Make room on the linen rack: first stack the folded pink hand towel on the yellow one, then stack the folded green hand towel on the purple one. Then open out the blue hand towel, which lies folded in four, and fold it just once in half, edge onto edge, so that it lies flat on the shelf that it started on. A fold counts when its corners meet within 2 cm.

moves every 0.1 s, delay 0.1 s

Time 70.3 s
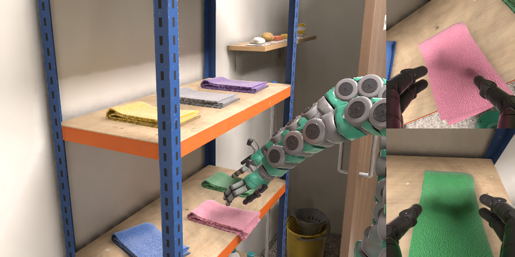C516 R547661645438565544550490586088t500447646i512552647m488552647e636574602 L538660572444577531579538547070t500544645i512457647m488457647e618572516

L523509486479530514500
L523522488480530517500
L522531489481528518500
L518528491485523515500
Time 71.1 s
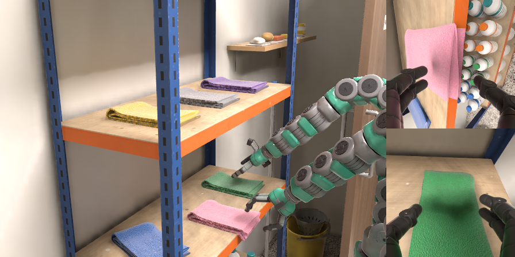C516 R547661645438565544550490586088t500447646i512552647m488552647e636574602 L554672563439570536560571464070t500544645i512457647m488457647e635580512

hold
L497507503
L494514505
L490518508
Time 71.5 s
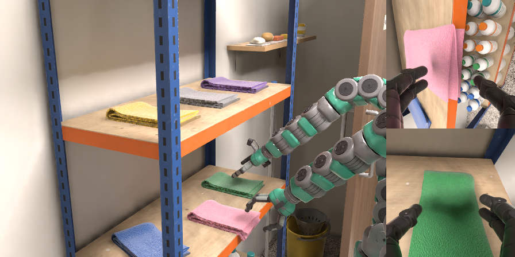C516 R547661645438565544550490586088t500447646i512552647m488552647e636574602 L554674563439571536561571464070t500544645i512457647m488457647e635581514

L486518510501499500500
L482512511
L481505511
L483502509500500500500
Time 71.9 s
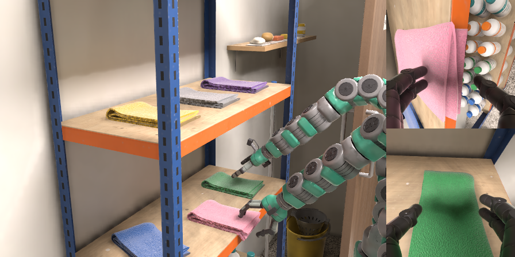C516 R547661645438564544550490586088t500447646i512552647m488552647e636574602 L548680568439571535561571465070t500544645i512457647m488457647e630586522

L488500506t500497500i500503500m500503500
Lt500495500i500505500m500505500
L500498500t500495500
L502497499t500495500i500505500m500505500
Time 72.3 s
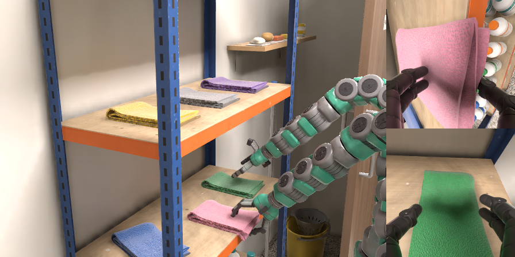C516 R547661645438564544550490586088t500447646i512552647m488552647e636574602 L543681571439571535561571465066t500542646i512459647m488459647e624587525

L502497499t500495500i500505500m500505500
L502497499t500495500i500505500m500505500
L502497499t500495500i500505500m500505500
L502498499t500495500i500505500m500505500
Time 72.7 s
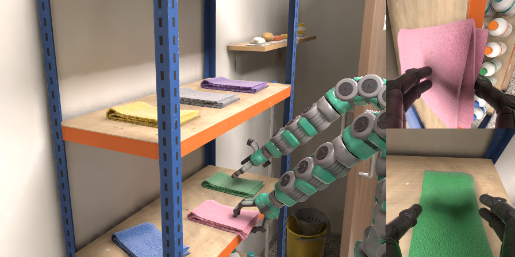C516 R547661645438565544550490586088t500447646i512552647m488552647e636574602 L543680570439571535561571465054t500536646i512465647m488464647e625586524

L502498499t500495500i500505500m500505500
L502498499t500495500i500506500m500505500
L502497499t500495500i500506500m500506500
L502497499t500495500i500506500m500506500
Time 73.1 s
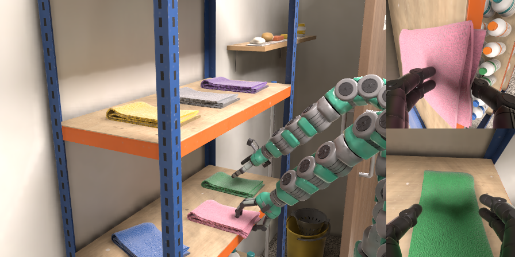C516 R547661645438565544550490586088t500447646i512552647m488552647e636574602 L544679570439570535561571465043t500530646i512471647m488470647e626585523

L502498499t500495500i500506500m500506500
L502498499t500495500i500506500m500506500
L502498499t500495500i500506500m500506500
L502498499t500495500i500506500m500506500
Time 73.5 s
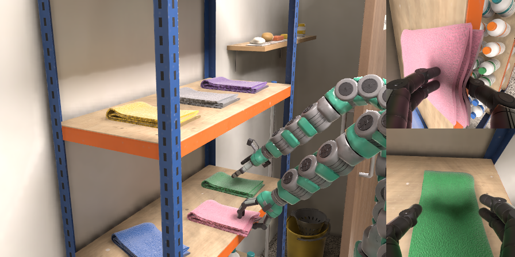C516 R547661645438565544550490586088t500447646i512552647m488552647e636574602 L545677569438570535561571465030t500524646i512478647m488477647e627584522

L502498499t500495500i500506500m500506500
L502498499t500495500i500506500m500506500
L501498499t500495500i500506500m500506500
L499498501t500494499i500507499m500507499
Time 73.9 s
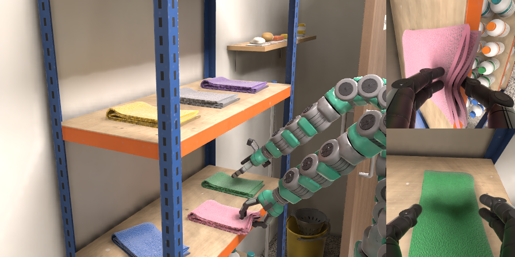C516 R547661645438565544550490586088t500447646i512552647m488552647e636574602 L546677569438570535561571465018t500519646i512484647m488483647e628583521

L496498503t500494500i500508499m500507499
L494497504t500494500i500508499m500507499
L493496504t500499499i500508499m500507499
Li500509499m500508499
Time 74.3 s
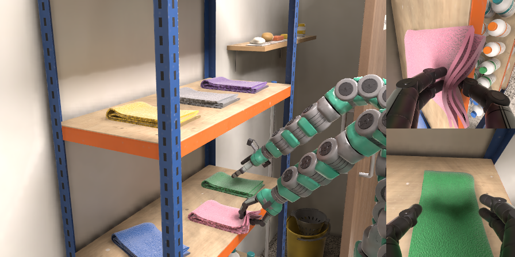C516 R548661645438565544550490586088t500447646i512552647m488552647e636574602 L545675570439571535561571465012t500516647i512487648m488487648e626583521

Li500510498m500509499
L500500500i500510498m500509499
Lt500497499i500505498m500509498
Lt500489496i500510495m500509495
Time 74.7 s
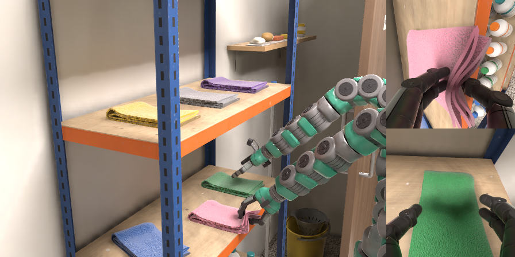C516 R547661645438565544550490586088t500447646i512552647m488552647e636574602 L544675570439571535561571465012t500521647i512492649m488492649e625582521

Lt500475489i500520490m500518490
Lt500465481i500528484m500526484
Lt500465480i500529483m500528484
Lm500527484
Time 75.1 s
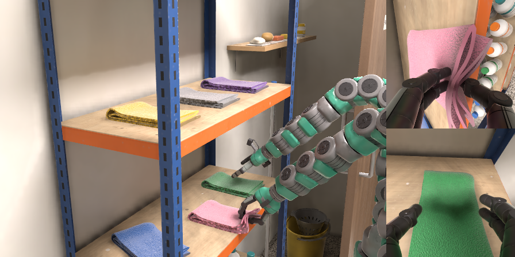C516 R547661645438565544550490586088t500447646i512552647m488552647e636574602 L544675570438570535561571465007t500517645i512493648m488494647e625582521

Lt500467481
hold
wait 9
R495505503499500499500 L501496499
R489511507498500498500 L503489498
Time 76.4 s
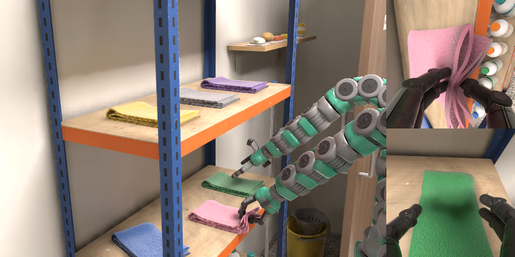C516 R547661645438565544550490586088t500447646i512552647m488552647e636574602 L544674570438570535561571465006t500517645i512494648m488494647e625582521

R484518510498500497500 L507479496
R482521512498501497500 L509469493
R488520509498501498500 L512460488
R495518503499500499500 L514455483e506469459
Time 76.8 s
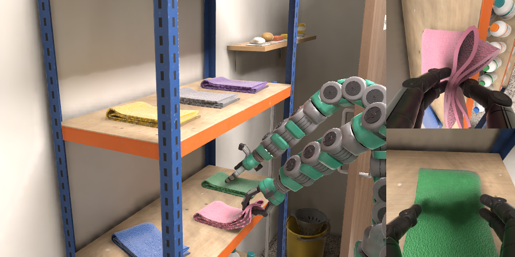C516 R540670649441569542550491586088t500447646i512552647m488552647e624576604 L547663568438570536561571465005t500516645i512494648m488494647e627576514

R497511496 L514457476499500499500e506470454
R497506490 L514457472e508474451
R495503478500500499500 L515460468
R493501467499501498500t500499500 L515461464499500499500
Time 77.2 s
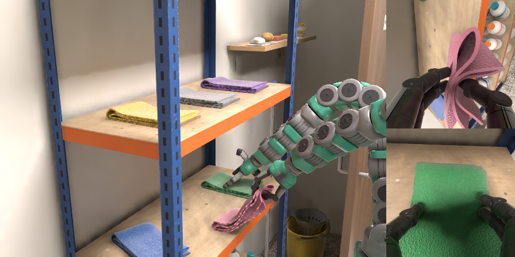C516 R539674646441570541550491586088t500448646i512552647m488552647e623580609 L554644557439571536561571464005t500516645i512494648m488494647e631564494

R491500461 L513461464
R491501460499500499500t500498500e488495474 L510462463
R491501461499500498500e487495473 L504461464
R490501461499500498500e485494470 L497461464500499501500
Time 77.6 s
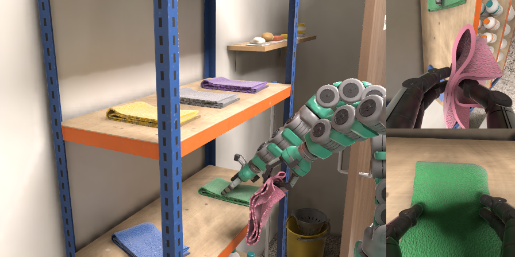C516 R536674629443571541550492586088t500448646i512552647m488553647e618578598 L559628541440571536562570464005t500516645i512494648m488494647e635556471

R490500460499500498500t500498500e485495470 L491460464500499502500
R491500461e487496472 L487461465500500502500
R491500461499501499500e488498475 L485462463500499502500
R491501461499501498500 L484462464501499502500
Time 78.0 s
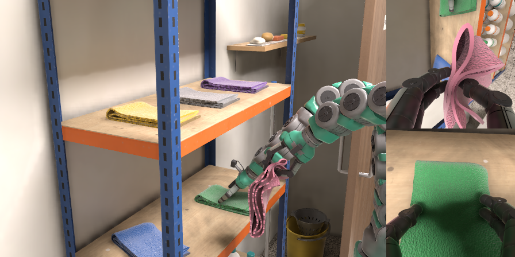C516 R532674612445573540551492586088t500447646i512552647m488553647e612575585 L555611526439570537560572464005t500516645i512494648m488494647e634552451

R490501460499500498500t500498499m500499499 L483462464501499502500
R490500461 L483461464501499503500
R490500460499500499500 L483461463500499503500
R490500460499500498500t500498500m500499500 L483460464501499503500
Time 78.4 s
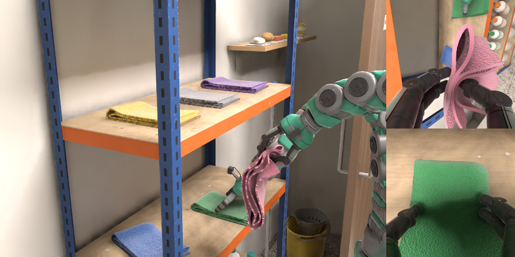C516 R528674595446575539551492586089t500446645i512552647m488552646e608575576 L548594510437567538558574466005t500516645i512494648m488494647e631550435

R491501462 L485461466501499503500
R492501465499500499500e488501480 L486459470501499504500e492498478
R496495475 L488457476502499505500e494495484
R500489485500499499500t500497501i500503500m500502501 L490453483503499506500
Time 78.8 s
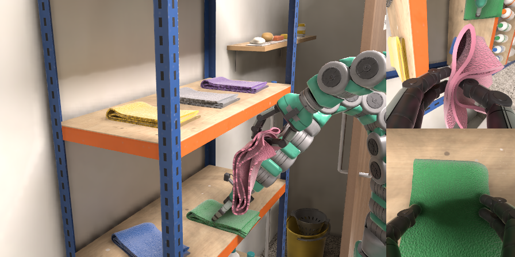C516 R524674579448577538551492586089t500446645i512552647m488552646e603576569 L542577496434564540555577467005t500516645i512494648m488494647e627550423

R505482490502495497500t500495501i500505500m500505501 L493450490503499507500
R512476492505489495500t500497500 L496447496504499508500
R519477489510479490500t500499500 L498446500505499509500
R523480487514471486500t500501500 L498444501505499510500
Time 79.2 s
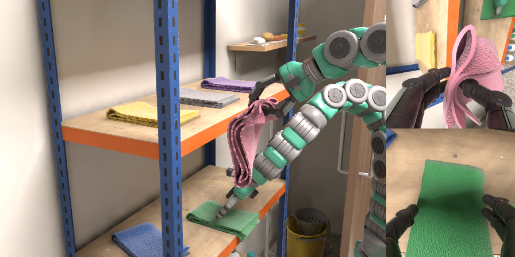C516 R528665574448578536539484591098t500442646i512556647m488556647e608573570 L539554492429555543548583472005t500516644i512494648m488494647e627546421

R525482486516467483500 L497447503505499509500
R525484485516465483500 L495448503505499509500t500469482
R523494486517465483500 L489454507505500509500
R521505488518465484500e508504507 L481461511505500508500
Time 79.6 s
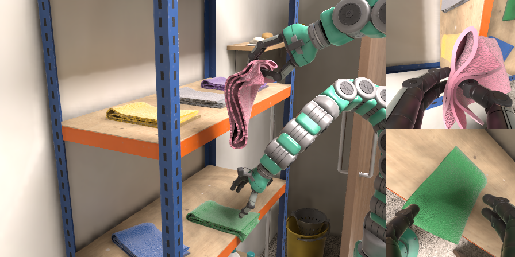C516 R539659567451582529485459590097t500442646i512557647m488556647e618571579 L537531493423543546537590478005t500516644i512494648m488494647e628540426

R518520491518466486500e502506499 L471471517503499506500
R515531493518467487500e497509494 L463479523503499505500
R512531495515472489500 L457483526503500505500
R508522498511480493500 L455488527502500504500
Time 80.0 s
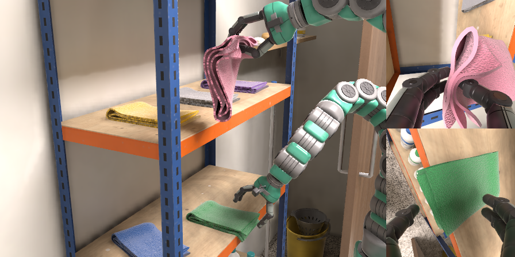C516 R547668563453584528437446556097t500442646i512557647m488556647e620574579 L524519501420536548531593482005t500515644i512493648m488494647e618536436

R505511498505489496500 L459489524502499504500
L465492521502499504500
R500500500 L474494515
R500500500500500500500 L483496510
